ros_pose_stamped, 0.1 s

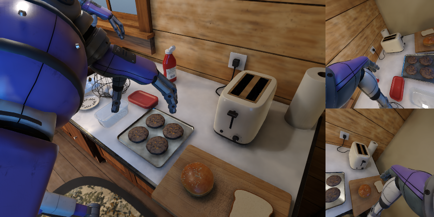R 456 5 367, 0 0 -100, 100 0 0, 96, tips 15 -12 123, 21 106 124, 4 106 125, -13 107 122. L 319 475 355, 0 0 -100, -100 0 0, 96, tips 15 12 123, 21 -106 124, 4 -106 125, -13 -107 122. Camera 484 -301 613, 3 76 -65, 99 -10 -7
right_pose: {position: {x: 0.4555, y: 0.0051, z: 0.3669}, orientation: {x: 0.707, y: 0.707, z: 0.000, w: 0.000}}
right_gripper: {position: 0.0960}
right_thumb: {thumb_x: 0.0149, thumb_y: -0.0119, thumb_z: 0.1231}
right_index: {index_x: 0.0211, index_y: 0.1056, index_z: 0.1243}
right_middle: {middle_x: 0.0039, middle_y: 0.1062, middle_z: 0.1253}
right_ring: {ring_x: -0.0126, ring_y: 0.1067, ring_z: 0.1216}
left_pose: {position: {x: 0.3191, y: 0.4754, z: 0.3545}, orientation: {x: -0.707, y: 0.707, z: 0.000, w: 0.000}}
left_gripper: {position: 0.0960}
left_thumb: {thumb_x: 0.0150, thumb_y: 0.0120, thumb_z: 0.1231}
left_index: {index_x: 0.0211, index_y: -0.1057, index_z: 0.1242}
left_middle: {middle_x: 0.0040, middle_y: -0.1062, middle_z: 0.1253}
left_ring: {ring_x: -0.0126, ring_y: -0.1069, ring_z: 0.1215}

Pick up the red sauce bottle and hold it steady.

left_middle: {middle_x: 0.0040, middle_y: -0.1052, middle_z: 0.1253}
left_ring: {ring_x: -0.0126, ring_y: -0.1059, ring_z: 0.1215}
